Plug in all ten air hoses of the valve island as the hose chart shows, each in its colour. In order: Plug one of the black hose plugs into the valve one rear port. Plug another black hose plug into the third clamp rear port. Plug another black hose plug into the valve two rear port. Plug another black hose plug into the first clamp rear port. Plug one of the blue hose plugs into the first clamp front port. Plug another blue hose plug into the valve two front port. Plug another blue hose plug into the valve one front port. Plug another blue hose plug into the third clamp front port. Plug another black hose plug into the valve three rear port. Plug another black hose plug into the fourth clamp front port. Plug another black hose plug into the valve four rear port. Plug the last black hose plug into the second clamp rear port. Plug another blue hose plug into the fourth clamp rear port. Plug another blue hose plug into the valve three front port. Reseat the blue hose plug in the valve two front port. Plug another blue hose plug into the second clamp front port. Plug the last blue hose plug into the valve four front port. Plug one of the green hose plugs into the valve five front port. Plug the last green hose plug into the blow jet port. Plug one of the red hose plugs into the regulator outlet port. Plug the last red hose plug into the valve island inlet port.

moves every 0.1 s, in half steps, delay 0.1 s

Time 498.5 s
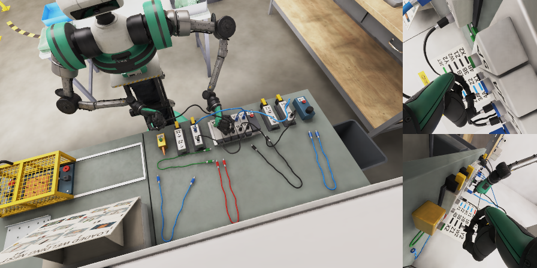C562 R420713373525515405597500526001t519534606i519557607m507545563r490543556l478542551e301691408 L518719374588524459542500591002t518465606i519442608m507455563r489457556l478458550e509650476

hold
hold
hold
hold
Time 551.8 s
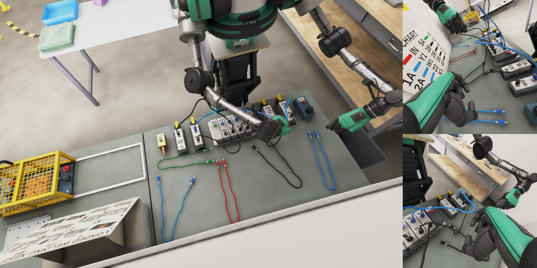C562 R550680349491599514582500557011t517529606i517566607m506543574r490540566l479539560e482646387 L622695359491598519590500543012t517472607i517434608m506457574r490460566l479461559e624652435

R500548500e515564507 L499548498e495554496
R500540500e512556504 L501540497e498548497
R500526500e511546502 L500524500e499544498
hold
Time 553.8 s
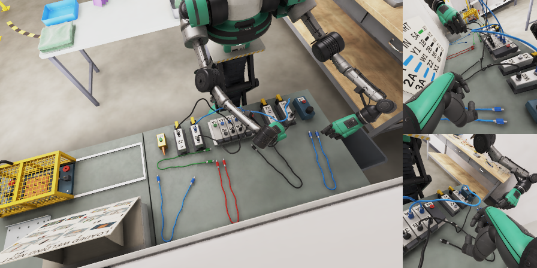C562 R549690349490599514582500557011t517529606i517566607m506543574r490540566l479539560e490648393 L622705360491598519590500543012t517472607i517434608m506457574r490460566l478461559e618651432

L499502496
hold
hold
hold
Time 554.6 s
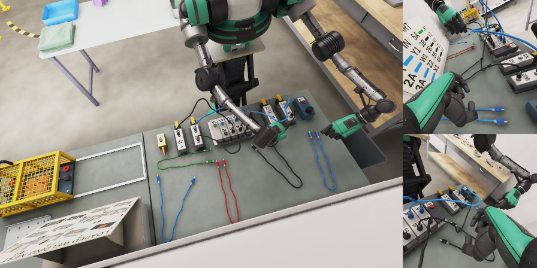C562 R550690349490599514582500557011t517529606i517566607m506543574r490540566l479539560e490647393 L622706359491598519590500543012t517472607i517434608m506457574r490460566l479461559e617651432

Re478476486
Re478476486
Re481474486
Re484474487
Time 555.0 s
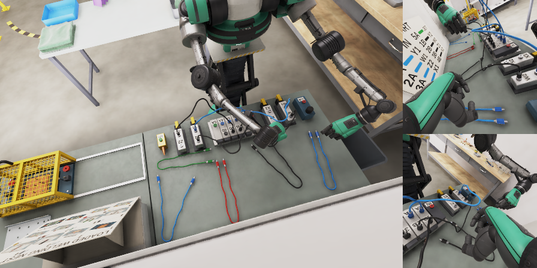C562 R550690349490599514582500557011t517529606i517566607m506543574r490540566l479539560e486642391 L622706359491598519590500543012t517472607i517434608m506457574r490460566l478461559e617651432

R500498500e488470489
Re489468491
Re490468490
Re493470490
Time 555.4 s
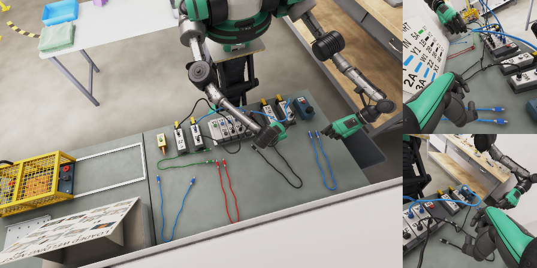C562 R550690349490599514582500557011t517529606i517566607m506543574r490540566l479539560e484636388 L622706359491598519590500543012t517472607i517434608m506457574r490460566l479461559e617650432

Re495468493
Re498466494
Re502466496
Re505468497
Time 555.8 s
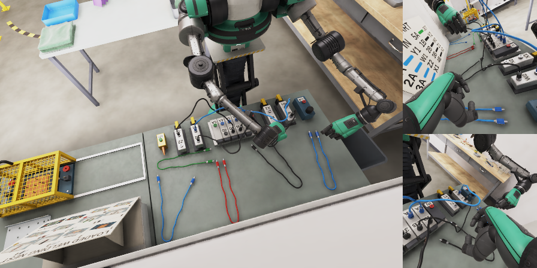C562 R550690349490599514582500557011t517529606i517566607m506543574r490540566l479539560e484630387 L622706359491598519590500543012t517472607i517434608m506457574r490460566l478461559e617651432

Re506468498
Re508470497
hold
hold
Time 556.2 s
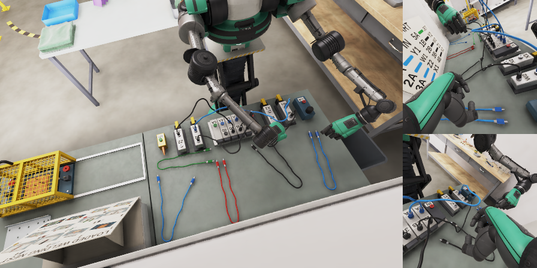C562 R550691348490599514583500556011t517529606i517566607m506543574r490540566l479539560e485624387 L622706359491598519590500543012t517472607i517434608m506457574r490460566l479461559e618651432

hold
hold
hold
R501502502 L500502500
R501512502e493538500 L500512500e496510498
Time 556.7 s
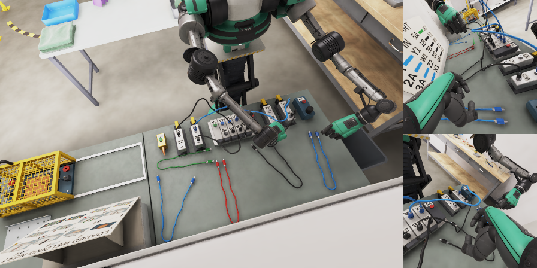C562 R550690349490599514583500556011t517529606i517566607m506543574r490540566l479539560e485624387 L622706359491598519590500543012t517472607i517434608m506457574r490460566l479461559e618651432

R501530502e486578500 L500528500e496534498
R497550499e487606502 L498548501e497554499
R498558497e495606503 L500560500e498558497
R501550497500500500500e499588503 L502550499e499556498
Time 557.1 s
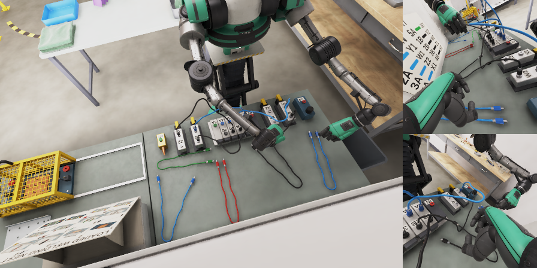C562 R550698349490599514582500557011t517529606i517566607m506543574r490540566l479539560e483637387 L622713359491598519590500543012t517472607i517434608m506457574r490460566l479461559e617656432

R500540500e498574501 L500542500e500556500
R501536502e497570499 L500536500500500500500e501556502
R498538501e498572501 L498538501e503556501
R500538500e501574502 L500538500e503558501
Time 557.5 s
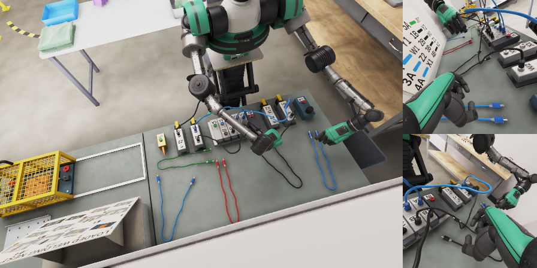C562 R550707349491599514583500556011t517529606i517566607m506543574r490540566l479539560e482653387 L622722359491598519590500543012t517472607i517434608m506457574r490460566l479461559e617668432

R500528500e501574502 L500530500e504562502
Re504562502 Le502548503
hold
hold
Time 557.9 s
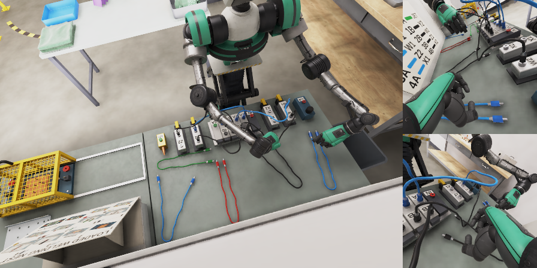C562 R550712348491599514583500556011t517529606i517566607m506543574r490540566l479539560e483669388 L622727359491598519590500543012t517472607i517434608m506457574r490460566l479461559e617680433

hold
hold
hold
hold
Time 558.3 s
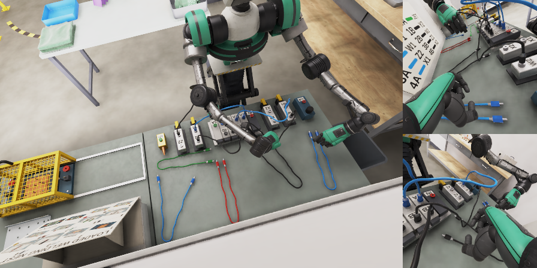C562 R550711349490599514582500557011t517529606i517566607m506543574r490540566l479539560e483668388 L622727359491598519590500543012t517472607i517434608m506457574r490460566l478461559e617680433

hold
hold
Re492488496
Re485474489
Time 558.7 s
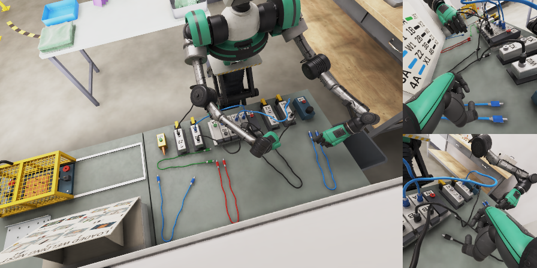C562 R550711349490599514582500557011t517529606i517566607m506543574r490540566l479539560e483668388 L622727359491598519590500543012t517472607i517434608m506457574r490460566l478461559e617680433

Re483464485
Re484464487 L500500500
R500500500e488462489
Re490462490
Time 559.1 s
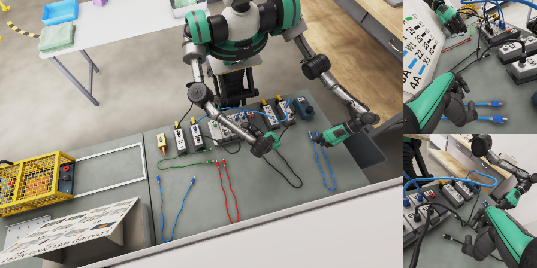C562 R550712349490599514582500557011t517529606i517566607m506543574r490540566l479539560e480661385 L622727359491598519590500543012t517472607i517434608m506457574r490460566l478461559e617680433

Re493460490
Re497462492
Re500460493
Re502460496
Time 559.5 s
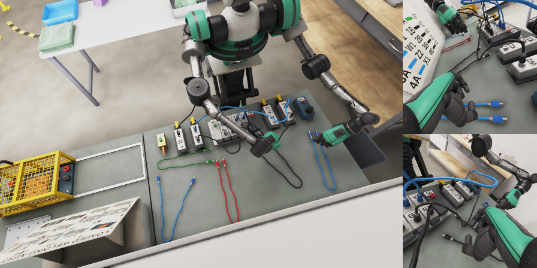C562 R550711349490599514582500557011t517529606i517566607m506543574r490540566l479539560e479652383 L622727359491598519590500543012t517472607i517434608m506457574r490460566l479461559e617679433

Re505462497
Re508460497
Re509468499
hold
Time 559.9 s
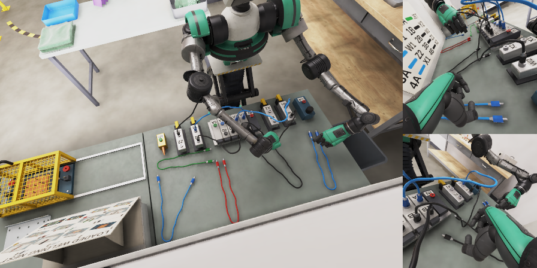C562 R550712349490599514582500557011t517529606i517566607m506543574r490540566l479539560e480645383 L622727359491598519590500543012t517472607i517434608m506457574r490460566l478461559e617680433

hold
hold
hold
hold
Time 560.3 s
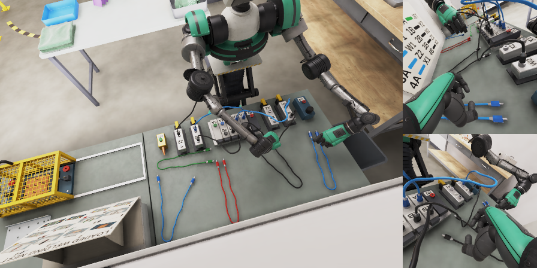C562 R550712349490599514582500557011t517529606i517566607m506543574r490540566l479539560e481644383 L622727359491598519590500543012t517472607i517434608m506457574r490460566l478461559e617680433

R498502501
R493512505501498502500
R487524509502498503500e494522502
R481540515506496505500
